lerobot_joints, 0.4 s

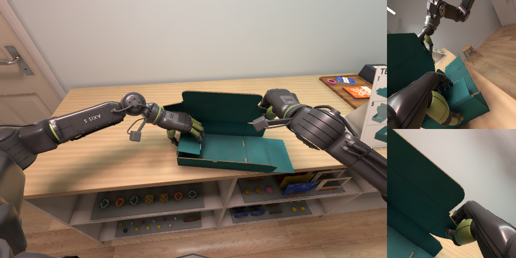R joints 57 43 -56 121 19 -68 56, 558 -120 1030, 50 11 -86, 84 19 51, 2, tips 15 35 124, 21 53 126, 3 52 124, -13 50 121, -28 52 110. L joints 64 53 -72 100 -70 47 129, 475 113 921, 11 -27 -96, -16 95 -28, 68, tips 15 -6 124, 21 -89 125, 4 -89 125, -12 -89 121, -28 -91 109. Torso joints 413. Base. Head 12 46. Camera 102 16 1383, 68 14 -72, 20 -98 0
{"right_j1.pos": 57.1, "right_j2.pos": 43.0, "right_j3.pos": -55.6, "right_j4.pos": 120.5, "right_j5.pos": 19.3, "right_j6.pos": -68.5, "right_j7.pos": 55.7, "right_grip.pos": 2, "right_thumb_x.pos": 15.1, "right_thumb_y.pos": 35.2, "right_thumb_z.pos": 124.0, "right_index_x.pos": 20.8, "right_index_y.pos": 53.2, "right_index_z.pos": 126.0, "right_middle_x.pos": 3.3, "right_middle_y.pos": 51.7, "right_middle_z.pos": 124.3, "right_ring_x.pos": -12.6, "right_ring_y.pos": 49.6, "right_ring_z.pos": 121.5, "right_little_x.pos": -27.5, "right_little_y.pos": 51.6, "right_little_z.pos": 109.5, "left_j1.pos": 64.2, "left_j2.pos": 52.7, "left_j3.pos": -72.0, "left_j4.pos": 100.2, "left_j5.pos": -70.2, "left_j6.pos": 46.6, "left_j7.pos": 129.1, "left_grip.pos": 71, "left_thumb_x.pos": 14.9, "left_thumb_y.pos": -5.6, "left_thumb_z.pos": 124.2, "left_index_x.pos": 21.4, "left_index_y.pos": -88.6, "left_index_z.pos": 125.3, "left_middle_x.pos": 3.6, "left_middle_y.pos": -89.0, "left_middle_z.pos": 125.3, "left_ring_x.pos": -12.3, "left_ring_y.pos": -88.8, "left_ring_z.pos": 121.2, "left_little_x.pos": -27.8, "left_little_y.pos": -91.2, "left_little_z.pos": 108.6, "t1.pos": 413.0, "forward.pos": 0.0, "left.pos": 0.0, "turn_left.pos": 0.0, "pan.pos": 11.5, "tilt.pos": 45.9}

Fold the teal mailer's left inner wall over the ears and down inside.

{"right_j1.pos": 57.0, "right_j2.pos": 43.0, "right_j3.pos": -55.6, "right_j4.pos": 120.5, "right_j5.pos": 19.4, "right_j6.pos": -68.4, "right_j7.pos": 55.7, "right_grip.pos": 14, "right_thumb_x.pos": 15.1, "right_thumb_y.pos": 31.5, "right_thumb_z.pos": 123.9, "right_index_x.pos": 20.8, "right_index_y.pos": 61.9, "right_index_z.pos": 125.0, "right_middle_x.pos": 3.9, "right_middle_y.pos": 61.9, "right_middle_z.pos": 124.9, "right_ring_x.pos": -12.3, "right_ring_y.pos": 62.3, "right_ring_z.pos": 121.5, "right_little_x.pos": -27.9, "right_little_y.pos": 64.0, "right_little_z.pos": 109.5, "left_j1.pos": 64.1, "left_j2.pos": 52.6, "left_j3.pos": -72.1, "left_j4.pos": 100.1, "left_j5.pos": -70.3, "left_j6.pos": 46.6, "left_j7.pos": 129.2, "left_grip.pos": 70, "left_thumb_x.pos": 15.9, "left_thumb_y.pos": -6.1, "left_thumb_z.pos": 125.1, "left_index_x.pos": 21.6, "left_index_y.pos": -88.6, "left_index_z.pos": 125.3, "left_middle_x.pos": 3.3, "left_middle_y.pos": -87.8, "left_middle_z.pos": 125.3, "left_ring_x.pos": -12.3, "left_ring_y.pos": -89.0, "left_ring_z.pos": 121.3, "left_little_x.pos": -27.7, "left_little_y.pos": -91.2, "left_little_z.pos": 108.6, "t1.pos": 413.0, "forward.pos": 0.0, "left.pos": -0.1, "turn_left.pos": 0.0, "pan.pos": 11.5, "tilt.pos": 45.9}
